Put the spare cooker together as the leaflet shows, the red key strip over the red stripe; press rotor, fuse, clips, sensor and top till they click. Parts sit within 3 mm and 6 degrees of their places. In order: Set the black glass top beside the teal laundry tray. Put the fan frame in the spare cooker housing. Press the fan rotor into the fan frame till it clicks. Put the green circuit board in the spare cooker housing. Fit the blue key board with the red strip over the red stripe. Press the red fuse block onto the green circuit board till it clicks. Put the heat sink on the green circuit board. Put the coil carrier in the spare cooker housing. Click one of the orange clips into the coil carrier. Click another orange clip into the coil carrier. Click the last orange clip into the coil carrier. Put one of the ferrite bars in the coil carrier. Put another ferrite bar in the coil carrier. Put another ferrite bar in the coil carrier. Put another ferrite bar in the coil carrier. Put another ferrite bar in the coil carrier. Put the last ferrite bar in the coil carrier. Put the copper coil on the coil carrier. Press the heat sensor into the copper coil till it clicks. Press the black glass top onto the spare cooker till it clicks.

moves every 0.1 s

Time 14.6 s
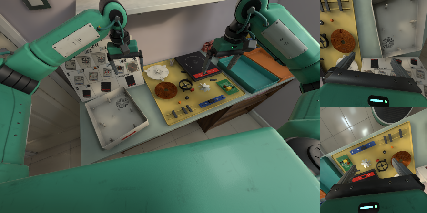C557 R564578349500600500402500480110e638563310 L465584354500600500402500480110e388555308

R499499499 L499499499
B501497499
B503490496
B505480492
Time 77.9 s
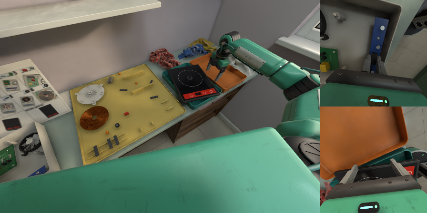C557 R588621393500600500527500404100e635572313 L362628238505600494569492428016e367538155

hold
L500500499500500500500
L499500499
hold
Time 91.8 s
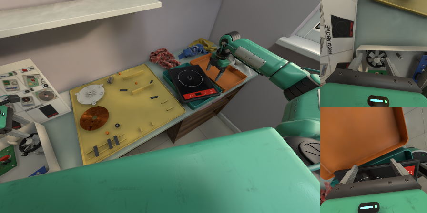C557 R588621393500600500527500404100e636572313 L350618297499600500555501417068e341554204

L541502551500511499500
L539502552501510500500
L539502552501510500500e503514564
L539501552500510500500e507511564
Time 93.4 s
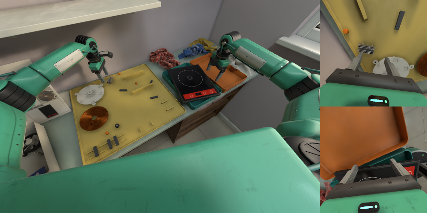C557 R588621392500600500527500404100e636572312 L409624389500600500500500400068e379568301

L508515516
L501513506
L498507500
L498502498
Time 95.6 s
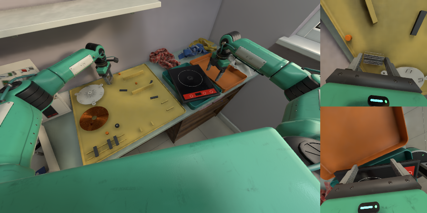C557 R588621392500600500527500404100e636572312 L411636395499600500499500400068e386573304

L500499498500500500460
L500499498500500500460
L500499499500500500460
L500499499500500500490
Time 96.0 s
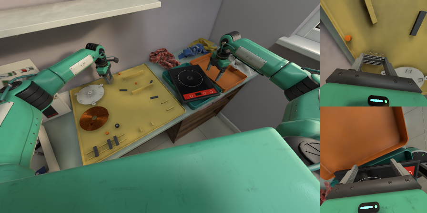C557 R588621392500600500527500404100e636572312 L411636395499600500499500400057e386573305

L499499499500500500490
L499499499501500500490
hold
hold
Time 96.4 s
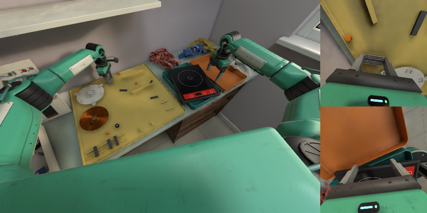C557 R588621392500600500527500404100e636572312 L411636395499600501499501400057e386573304

hold
hold
L499491498
L499482498
L499474498
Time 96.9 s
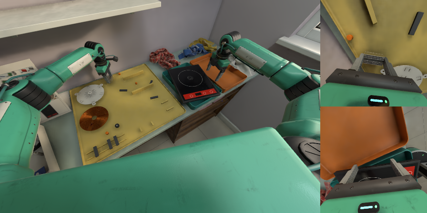C557 R588621392500600500527500404100e636572312 L411633394499600501499501400057e385571304

L497470495
L491474483499501499500
L485479469499502499500
L478486455500505500500
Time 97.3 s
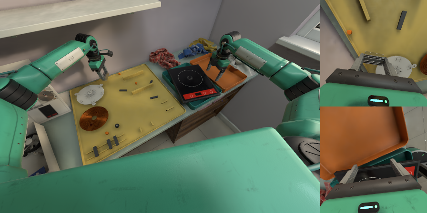C557 R588621392500600500527500404100e636572311 L407622388499600501498501400057e376567299

L473492445500509500500
L471496441499510499500
L470497442499510499500
L469498443499510500500
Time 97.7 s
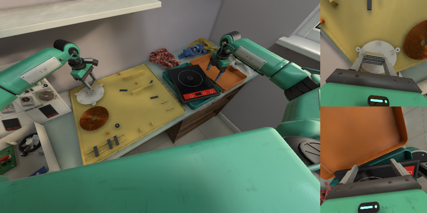C557 R588621392500600500527500404100e636572312 L396619364500600501484501401057e357566278

L466498442499510500500e468493447
L465497442499511500500
L465497444499511500500
L463498446499510500500
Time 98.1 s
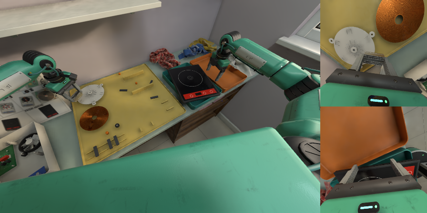C557 R588621392500600500527500404100e636572312 L381618340499600501468501405057e345563254

L461497446499510499500
L461497447500510499500
L460498449500510500500
L459497450499510500500
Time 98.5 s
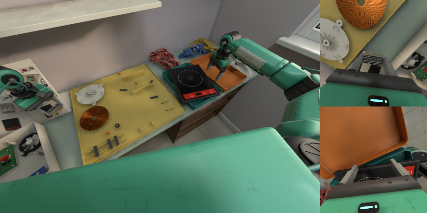C557 R588621392500600500527500404100e636572312 L367617320500600501456501410057e340559227

L458495450499510500500
L457496451500510500500
L455496452500510501500
L455496454500510501500
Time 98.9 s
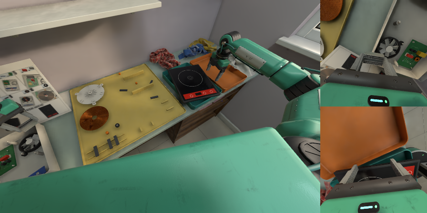C557 R588621393500600500527500404100e636572313 L345616297500600501441501419057e341553203

L455496455500510500500
L455497457499509500500e510492465
L457499459499509500500e509496473
L464504465500507500500e508497479
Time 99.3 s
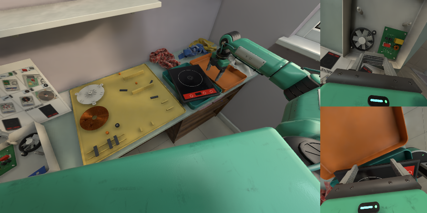C557 R588621393500600500527500404100e636572313 L328615280500600501431501427057e346550187

L472510473
L482518483500501501500
L492523492
L498523497
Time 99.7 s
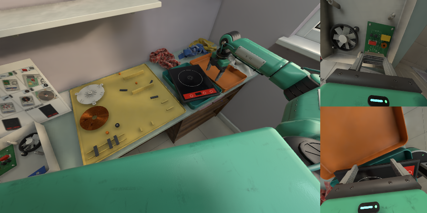C557 R588621393500600500527500404100e636572313 L317623270500600501428501431057e347548184

L500519500
L501512500
L501506499
L501503499
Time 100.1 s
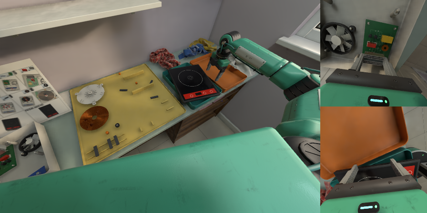C557 R588621393500600500527500404100e636572313 L317629270500600501428501431057e347548185

hold
hold
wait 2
L501499499
L502499500
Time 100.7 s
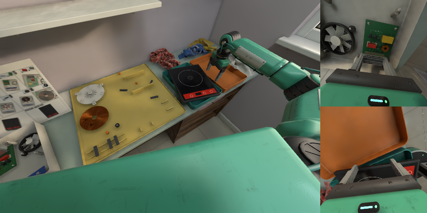C557 R588621393500600500527500404100e636572313 L317630270500600501428501431057e347548185

hold
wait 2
L501499499
L501501499
L501502499500501500500
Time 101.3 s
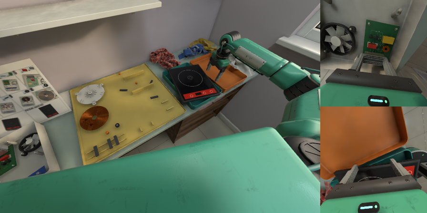C557 R588621393500600500527500404100e636572313 L317630270500600501428501431057e347548185

L501502500
L501502499
L500503499
L500502499
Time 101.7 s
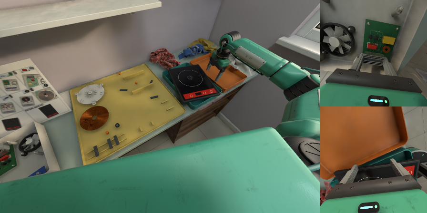C557 R588621393500600500527500404100e636572313 L317632270500600501427501431057e347548186

L501502499
L501502499
L501502500
L500502500
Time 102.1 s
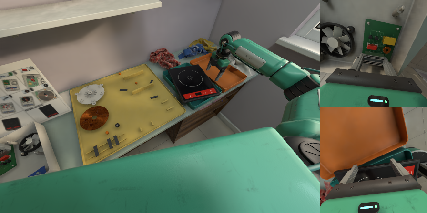C557 R588621393500600500527500404100e636572313 L317633270500600501427501431057e346548186

L500501499
L500501499
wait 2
L500499499
hold
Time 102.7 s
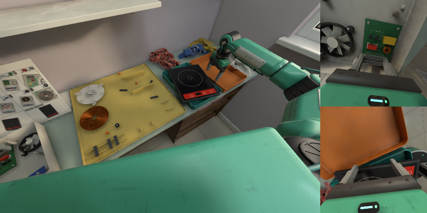C557 R588621393500600500527500404100e636572313 L317633270500600501427501431057e346548186

hold
hold
L501500500500500500514
L501500500500500500507
hold
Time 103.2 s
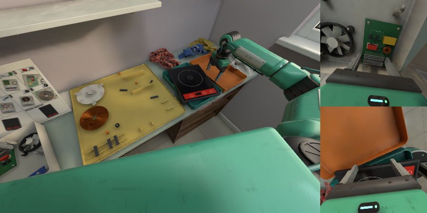C557 R588621393500600500527500404100e636572313 L317634270500600501427501431071e346548187

L500499499
hold
L501493499
L501486499
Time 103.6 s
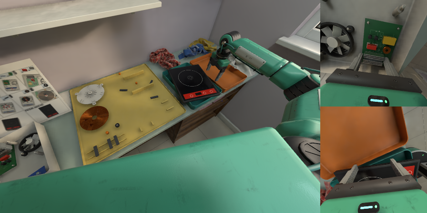C557 R588621393500600500527500404100e636572313 L317633270500600501427501431064e346548186

L501477499
L501469499500500500471
L507469504
L515475511500499500500
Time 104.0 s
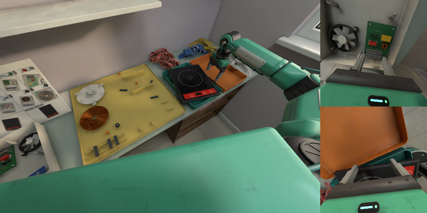C557 R588621393500600500527500404100e636572313 L318621271500600501427501431041e347547184

L527485521500495500500
L539493531500490500500
L546499536500487500500
L548501538500486500500
